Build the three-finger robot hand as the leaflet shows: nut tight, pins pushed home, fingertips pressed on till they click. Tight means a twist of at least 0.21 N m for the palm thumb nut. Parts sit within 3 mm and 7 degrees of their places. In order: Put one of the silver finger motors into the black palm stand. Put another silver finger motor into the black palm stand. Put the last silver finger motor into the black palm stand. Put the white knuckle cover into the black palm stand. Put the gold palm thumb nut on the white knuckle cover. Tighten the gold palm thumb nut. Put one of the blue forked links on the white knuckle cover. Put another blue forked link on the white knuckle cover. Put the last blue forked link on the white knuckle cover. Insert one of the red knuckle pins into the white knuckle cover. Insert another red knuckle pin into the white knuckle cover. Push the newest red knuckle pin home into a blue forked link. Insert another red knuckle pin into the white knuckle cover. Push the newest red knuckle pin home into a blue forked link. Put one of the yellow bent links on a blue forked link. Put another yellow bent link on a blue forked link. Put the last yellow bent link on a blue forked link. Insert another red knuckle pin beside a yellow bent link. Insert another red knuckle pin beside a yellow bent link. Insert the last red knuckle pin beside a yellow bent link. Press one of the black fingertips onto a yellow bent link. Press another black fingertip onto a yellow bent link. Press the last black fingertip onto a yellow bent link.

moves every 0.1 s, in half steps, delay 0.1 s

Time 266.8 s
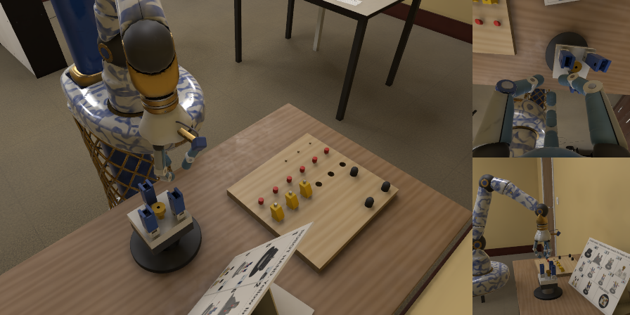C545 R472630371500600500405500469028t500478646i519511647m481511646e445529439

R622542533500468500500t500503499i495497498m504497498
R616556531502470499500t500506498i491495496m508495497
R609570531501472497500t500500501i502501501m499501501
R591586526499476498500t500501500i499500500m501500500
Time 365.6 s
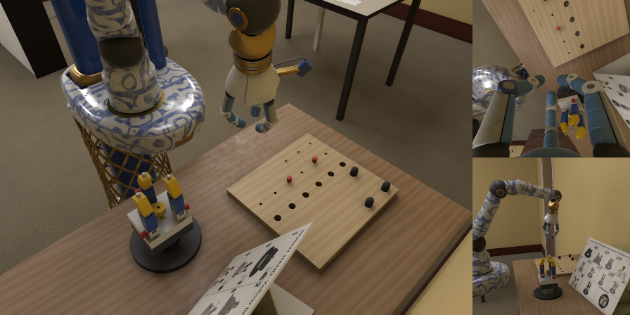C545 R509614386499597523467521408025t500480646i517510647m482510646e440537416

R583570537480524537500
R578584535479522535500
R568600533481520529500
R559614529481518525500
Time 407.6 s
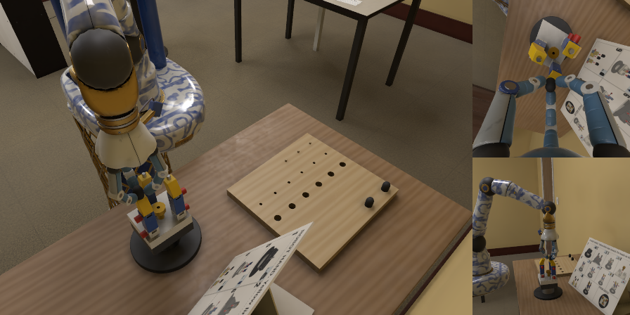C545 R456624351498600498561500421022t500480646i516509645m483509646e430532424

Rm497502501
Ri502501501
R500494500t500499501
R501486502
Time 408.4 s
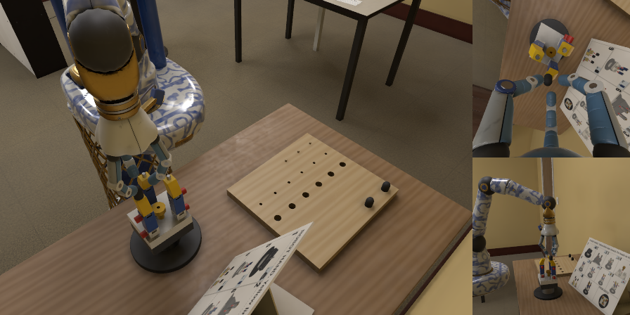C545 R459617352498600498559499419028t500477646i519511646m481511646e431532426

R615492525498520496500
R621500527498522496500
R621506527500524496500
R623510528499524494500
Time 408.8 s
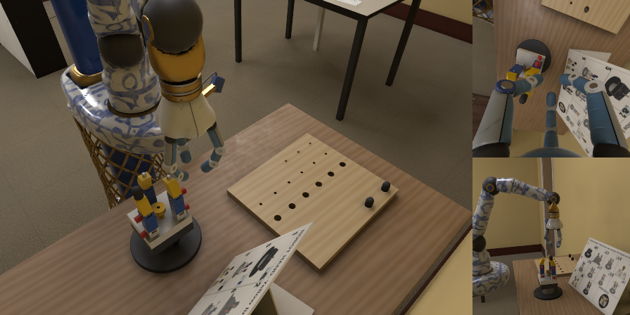C545 R483615358499600497546498411030t500477647i520511646m480512646e437532425

R623514528497522495500
R622518529497522495500e547524474
R623522526499522494500
R621524527499522494500
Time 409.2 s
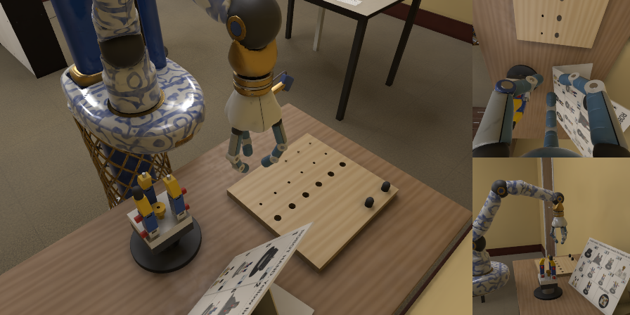C545 R510619365502600497530496405030t500477647i520511646m480512646e447537420

R621528527497522495500
R621532527497522495500
R618538526499522494500
R615542525499522494500
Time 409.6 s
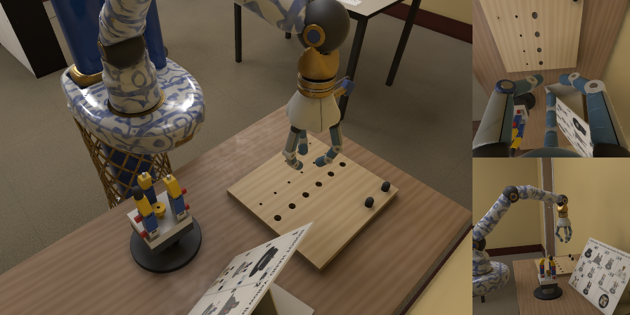C545 R536625371503600496513495401030t500477647i520511646m480512647e463546415

R613550524498520492500
R613556524498520492500
R605566522497520495500
R597578519497518495500
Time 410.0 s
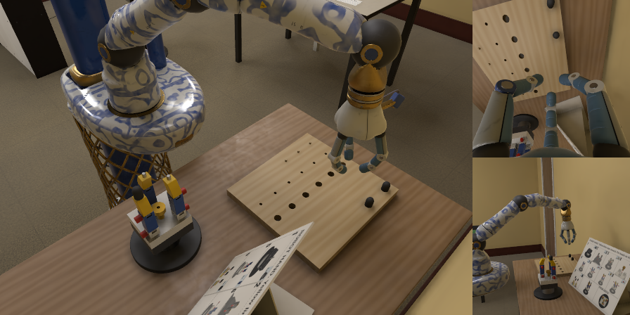C545 R560636377506600495497495400031t500477647i520511646m480512647e481560414

R580588516497514495500
R559592511500510496500
R536582505
R515566499498502496500
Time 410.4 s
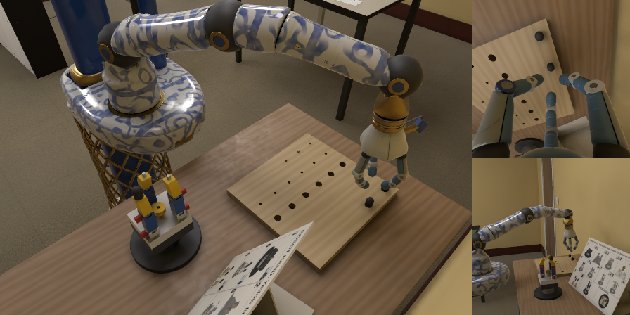C545 R575655381507600495487495401031t500477647i520511646m480512647e496581416

R503540496
R501520497
R501508497
hold
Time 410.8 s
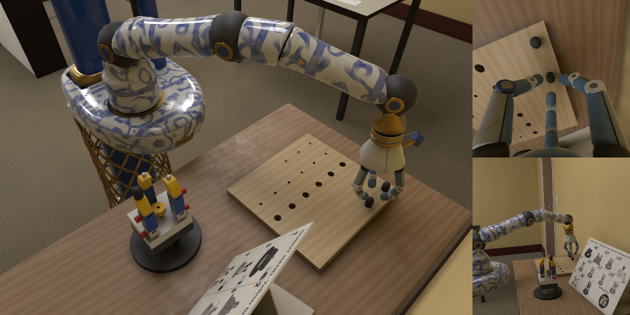C545 R577663380508599494487495401031t500477647i520511646m480512647e498586416

R497500499
hold
R500500500
hold
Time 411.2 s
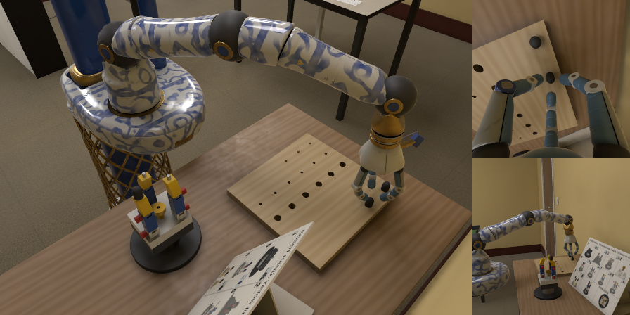C545 R576663380508599493487495401031t500477647i520511646m480512647e498586416

hold
hold
R500506500
R500512500
R501522497
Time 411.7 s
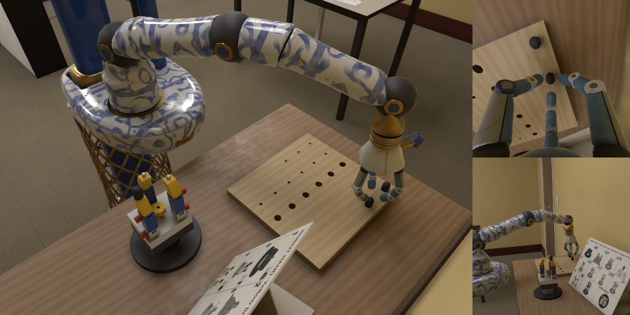C545 R577664380508599493487495401031t500477647i520511646m480512647e498586416

R501530497
R502526499
R500518500
R500508500
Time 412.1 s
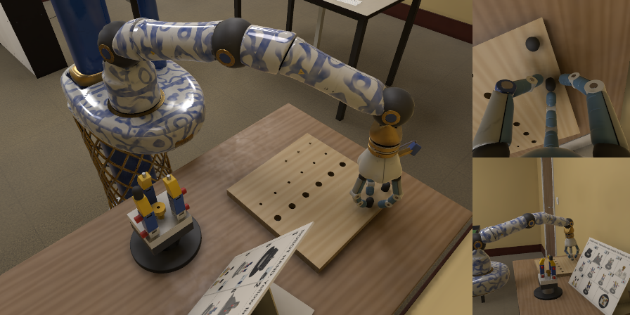C545 R577669380508599494487495401031t500477647i520511646m480512647e498589416

R500502500
Rt500503500i498499500m502499500
Rt500509500i493496500m507496500
Rt500505500i496498500m503498500
Rt500506497i491495496m508495496
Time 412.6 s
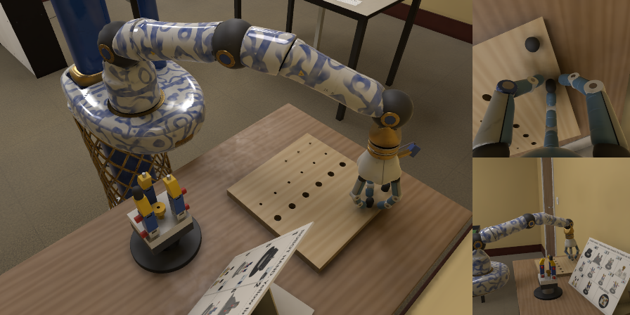C545 R577670380508599493487495401026t500480647i519511647m482511647e499590416

Rt500502500i498499500m502499500
Rt500504501i497498501m503498501
Rt500502499i497498499m503498499
Rt500510494i486492491m514492491
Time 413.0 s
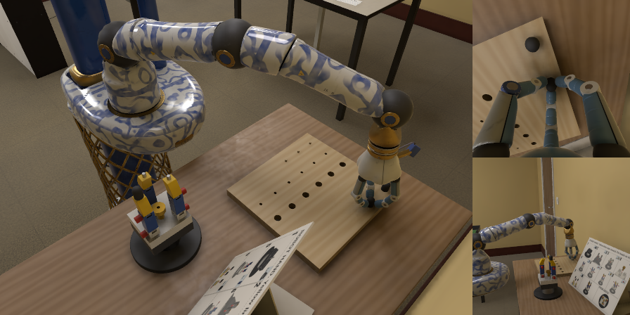C545 R577670380508599493487495401016t500484647i514508646m486508646e499590416

Rt500517489i477487483m523487483
R500494500t500517490
R500488500
R500478500
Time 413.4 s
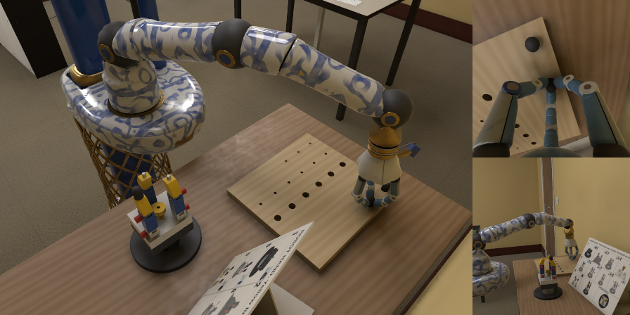C545 R577670380508599493487495401012t500486645i512506645m488507645e499590416

R498472501
R498474501
R500482500
hold
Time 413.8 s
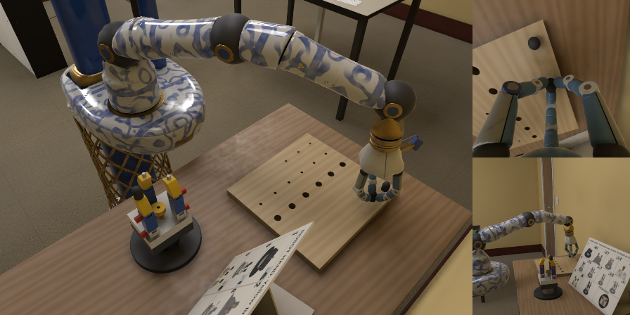C545 R577665380508599493487495401012t500486645i512506644m488507645e498587416

hold
hold
R497492499
R497484499
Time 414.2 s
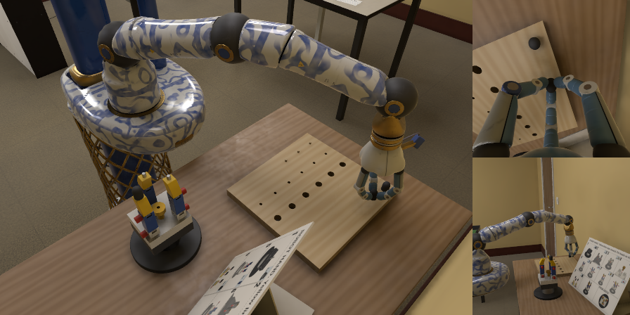C545 R577664380508599493487495401012t500486645i512506644m488507645e498587416

R497466499
R493448499
R476424496
R454406494e458418492
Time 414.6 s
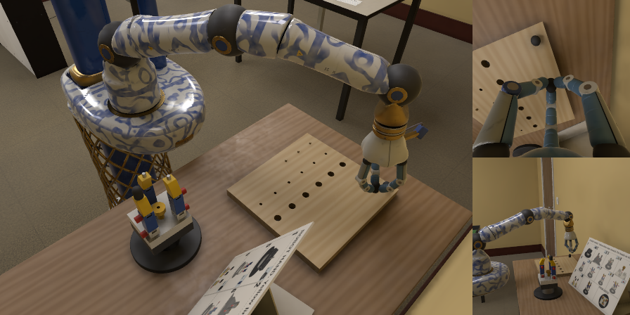C545 R576655380509599493487494401012t500486645i512506644m488507645e497583417

R432404489501500502500e437404491
R415410486
R402420486
R392432485i478490485m522487484
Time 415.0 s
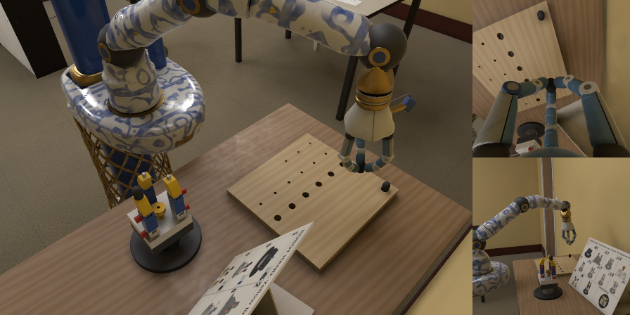C545 R560635377509599493487494401012t500486645i512506644m488507645e484563415

R386442483
R384448482502500504500
R379454482
R379462482
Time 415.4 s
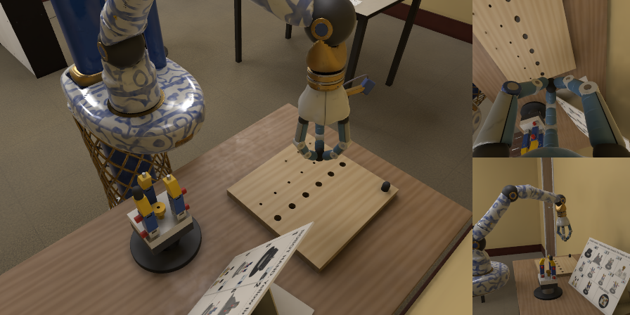C545 R536623373508599493487494401012t500486645i512507644m488507645e465545419

R377468481
R375472482500500504500
R375476482
R374480480
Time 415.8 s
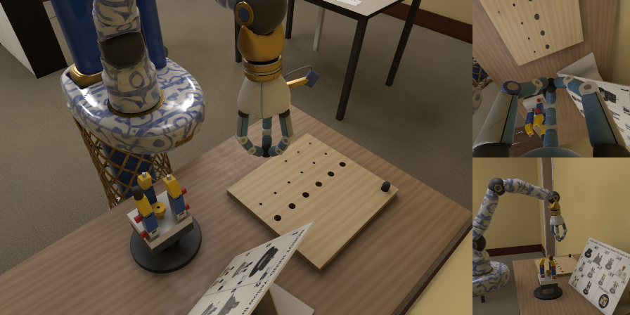C545 R510616369507599492487493401012t500486645i512507644m488507645e449534426

R374486480
R377492481
R379500482
R388508482502500504500
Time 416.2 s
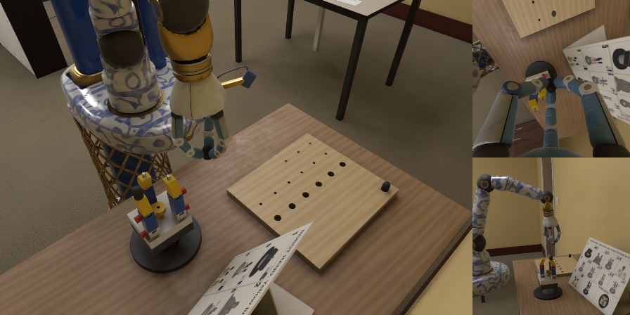C545 R483614365507599492487493401012t500486645i512507644m488507645e438529435

R420520486
R452530493
R479528497
R493518499
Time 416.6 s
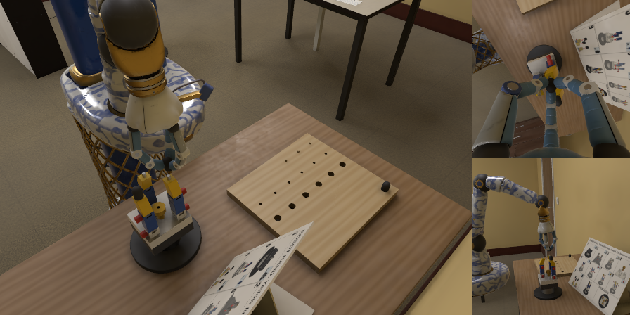C545 R468618362506600493487494401012t500486645i512507644m488507645e434528437

hold
hold
hold
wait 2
R501502497502500504500i479490487m523488484
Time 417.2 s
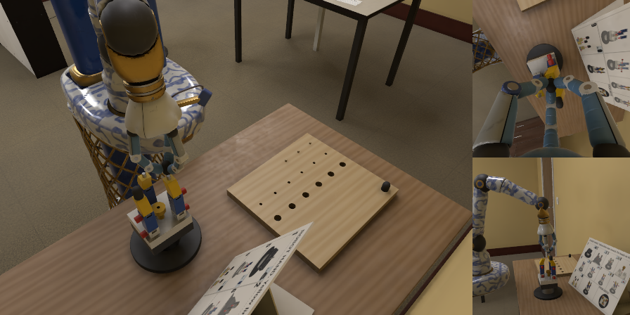C545 R467620362506600493487494401012t500486645i512507644m488507645e434528436

R501506497505500506500
R503510496506500508500
R501510497506500508500
R502510499505500506500
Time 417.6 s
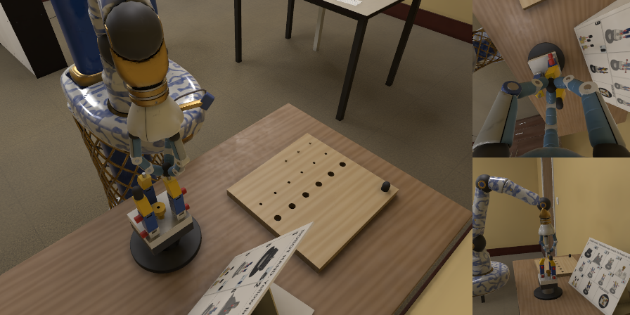C545 R468621362502600496487496401012t500486645i512507645m488507645e435529433

R500510500
R500510500
R500510500
R502510499
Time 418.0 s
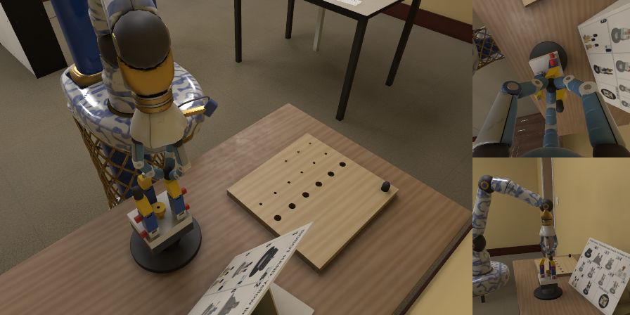C545 R468623362499600498488498401012t500486645i512507645m488507645e436530431

R502514499
R500516500
R500516500
hold
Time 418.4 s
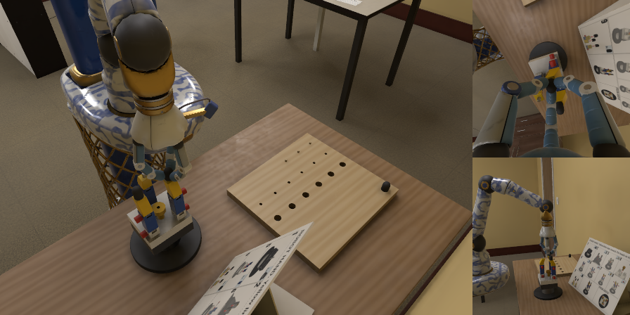C545 R468624362499600498488498401012t500486644i512507644m488507645e436530430

R500510500
R500510500
hold
hold
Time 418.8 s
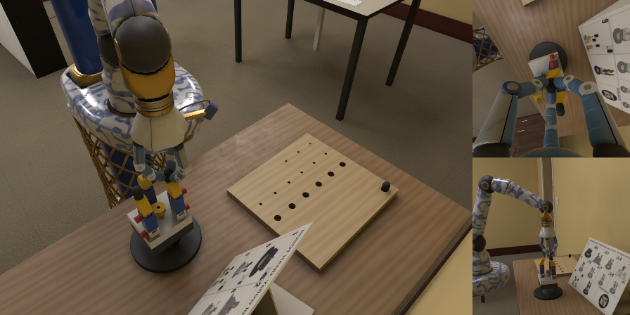C545 R468625362499600498488498401011t500486644i512507644m488507645e436530430

R500506500t500508496i489495494m512493493
R500502500t500501500i499500500m501500500
R499500498t500499500i501500500m499500500
R500498500t500499500i501501500m499501500
R500496500t500498500i501501500m499501500
R500494500t500498500i502501500m499501500
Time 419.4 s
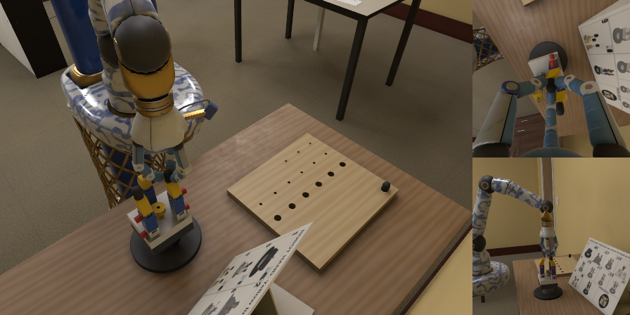C545 R468625361499600498488498401016t500484645i514508645m486508645e436530430

Rt500494500i506503500m495503500
Rt500494501i506503501m495503501
Rt500494501i505503501m495503501
Ri503502501
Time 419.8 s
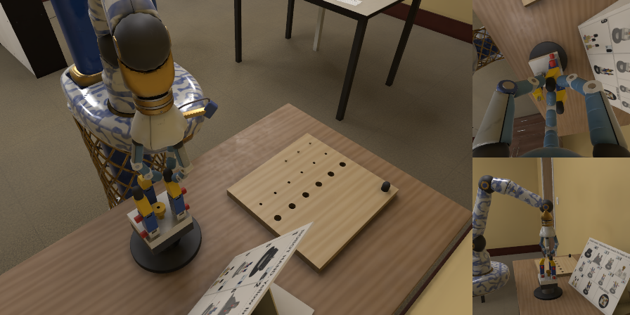C545 R468624361499600498488498401025t500479645i518510645m482510646e436530431

hold
R500494500i501501501
R502486499
R505470502t500503499i496498499m504497499
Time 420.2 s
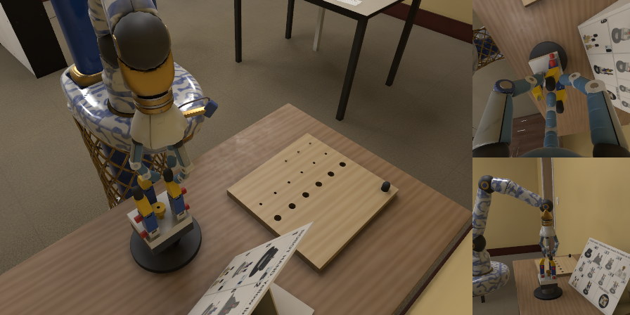C545 R468623361499600498488498401032t500476646i521512646m480512646e436530431

R518458504499500498500t500500501i499500500m500500501
R554464513t500502500i496498499m503498499
R593476521498500496500t500499501i501501501m498501501
R616492527497500495500
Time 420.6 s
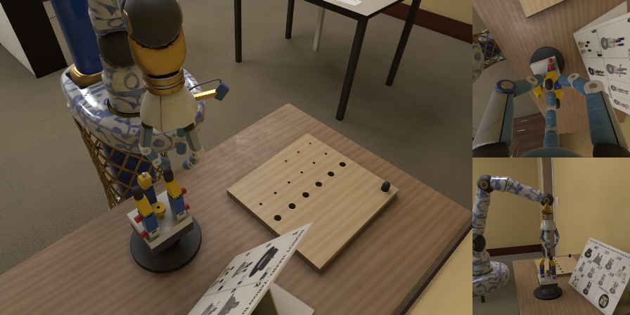C545 R476616363500600498487498401028t500477646i518511646m481511646e436529433

R622500531497500495500e528510479
R622506531497500495500
R623510528497500495500i501500500
R623514528496500493500
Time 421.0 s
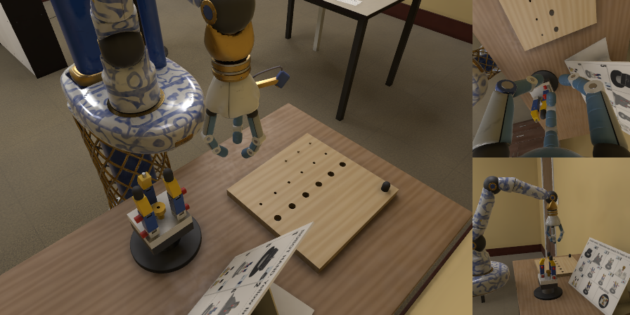C545 R502616370503600496487496401030t500477647i520512647m480512647e443532429

R624518530496500493500
R622522529496500493500
R622524529496500493500
R622528529496500493500
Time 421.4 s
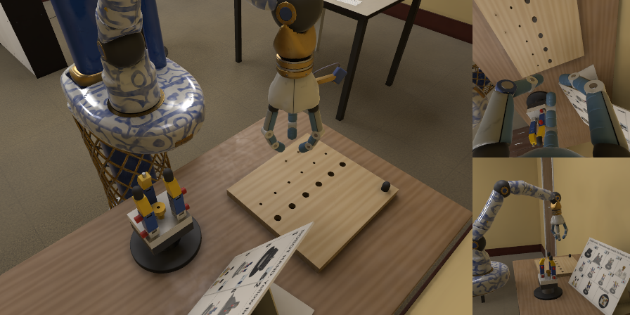C545 R529620377507600494487495401031t500477647i520512647m480512647e456538423

R621532527496500493500
R620538525496500493500
R618544526496500493500
R614550528495498494500
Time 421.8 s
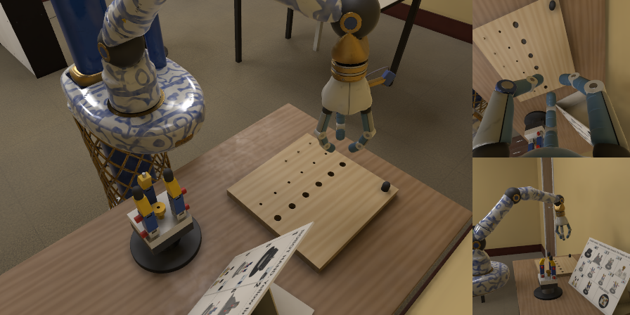C545 R555627383510599492486494401031t500477647i520512647m480512647e473549420

R612556527495498494500
R606566523496500493500
R597576521496500493500
R582588517
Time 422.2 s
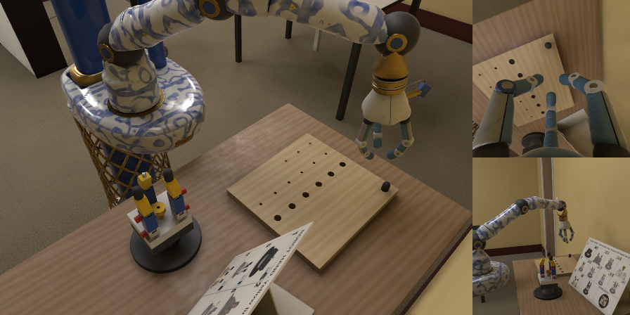C545 R578640389513599491486492401031t500477647i520512647m480512647e491567421

R563594514
R538584505498500496500
R516566501
R504540498
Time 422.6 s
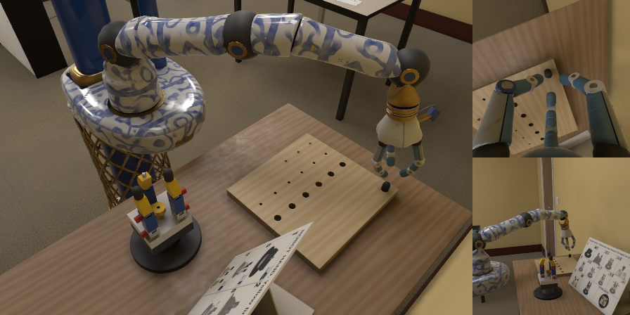C545 R589658392514598490486492401031t500477647i520512647m480512647e503590424

R501522497
R501510497
hold
hold
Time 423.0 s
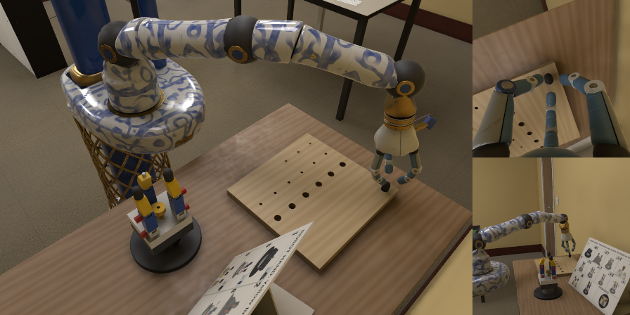C545 R590663392515598489486491401031t500477647i520512647m480512647e503592424

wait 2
R499506498
R497514499
R497524499
R498530501
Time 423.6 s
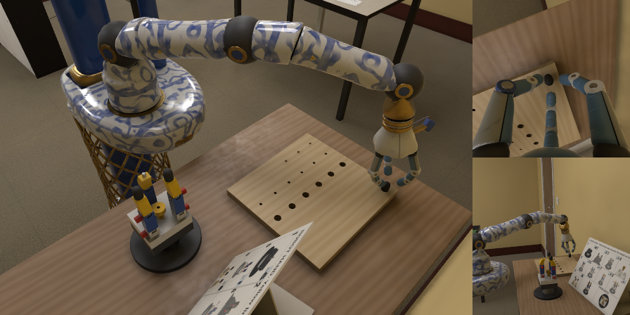C545 R590665392515598489486491401031t500477647i520512647m480512647e503592424

R500528500
R500520500
hold
R500502500
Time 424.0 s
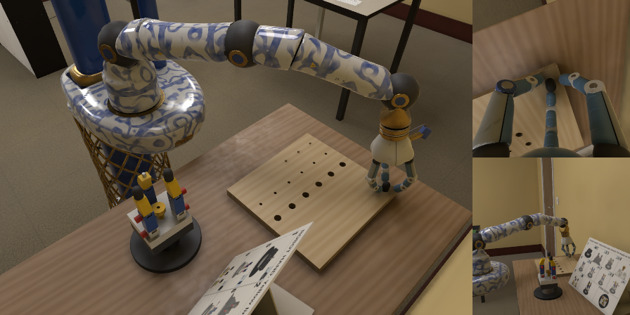C545 R589670392515598489486491401031t500477647i520512647m480512647e504594424

hold
Rt500506500i495497500m506497500
Rt500511500i490494500m510494500
Rt500506498i493496497m507496497
Rt500502500i498499500m502499500
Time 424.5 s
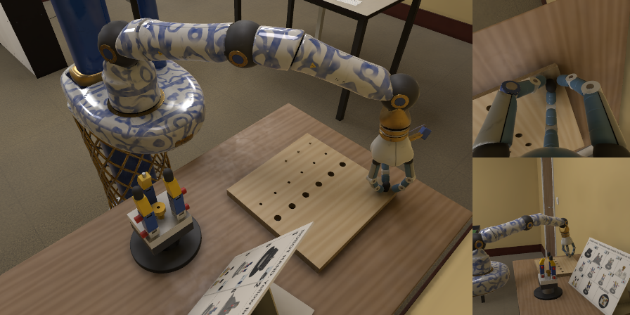C545 R590670392515598489486491401018t500484647i515509647m485508647e504594424

Rt500503499i496498498m505497498
Rt500511496i487493494m514492493
Rt500519490i477487486m523487485
Rt500521488i474485482m526485481
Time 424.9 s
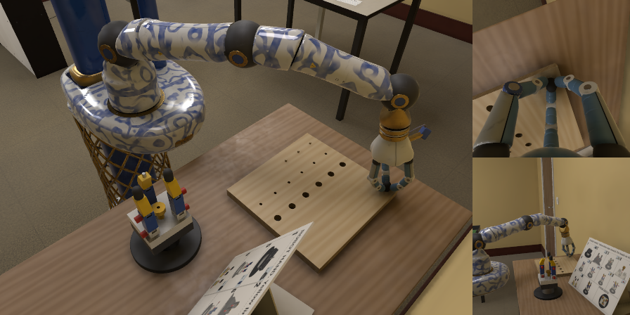C545 R590670392515598489486491401013t500486646i513507646m487507646e504594424

R500496500i476486483m525486482
R500490500i477487484
R500482500t500519489m525486483
R498474501
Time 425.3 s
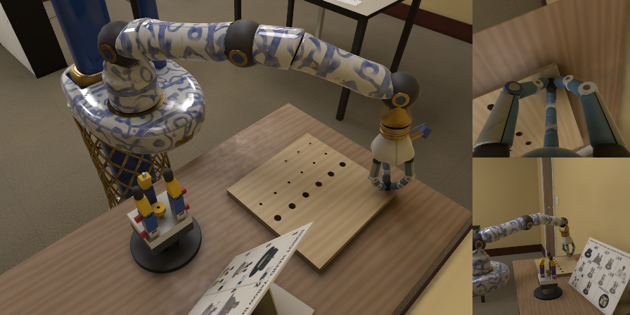C545 R590669392515598489486491401012t500487646i512507645m488507646e504594424

R498474501
R500478500
R500486500
hold
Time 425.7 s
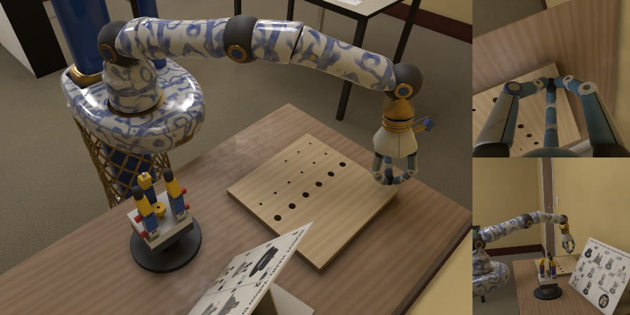C545 R590664392516598489486491401012t500487646i512507645m488507646e503592424

hold
hold
R500494500
R499482498
R495462498
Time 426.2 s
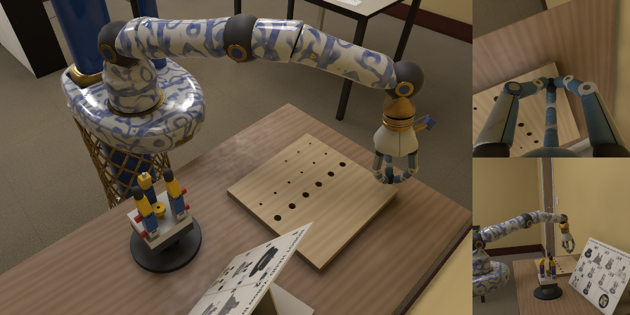C545 R590663392515598489486491401012t500487646i512507645m488507646e503591424

R487442497
R466418495e467420487
R441404489499500503500e447394484
R416404484500500504500
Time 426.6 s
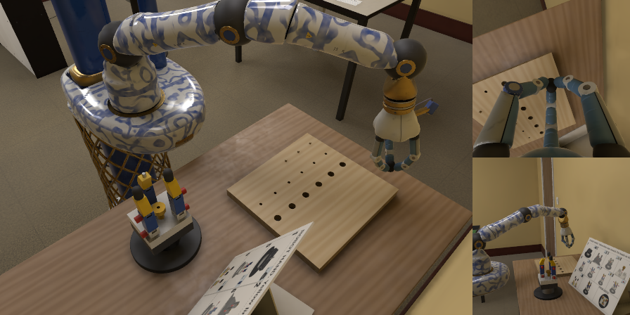C545 R585649391515598489486491401012t500487646i512507645m488507646e499581423

R401416480
R388428477503500505500
R381438477504500507500
R379448477504500507500
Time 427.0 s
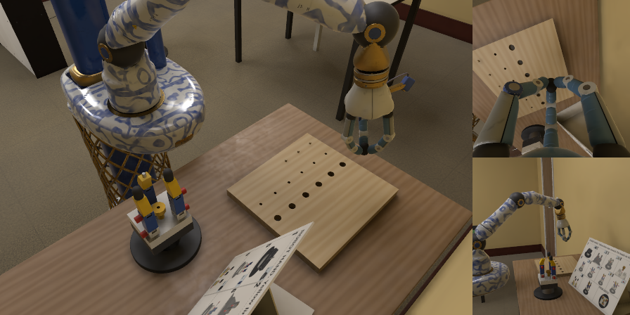C545 R563631386513598489487491401012t500487646i512507645m488507646e482556421

R377452477502500508500
R374458476
R373464474501500506500
R370468473502500508500
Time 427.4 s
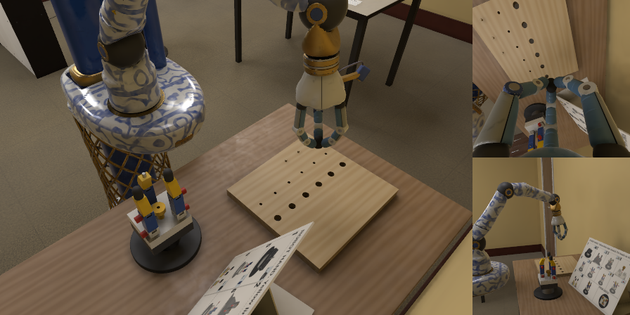C545 R536622380510599489487490401012t500487646i512507645m488507646e463540424

R371472475504502507500
R371476475504500507500
R370480473502500508500
R368484472502500508500
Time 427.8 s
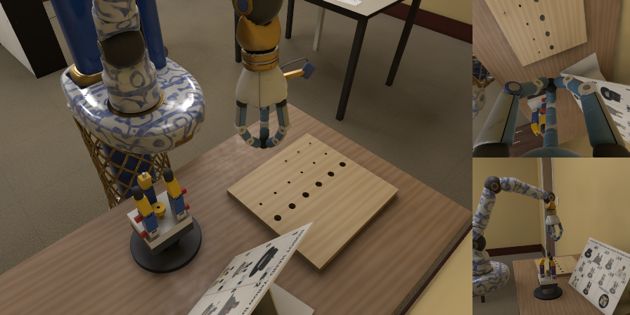C545 R509616375506599490488491401012t500487646i512507645m488507646e447532431

R369486474504500507500
R369488474504500507500
R369494474502502508500
R371500475
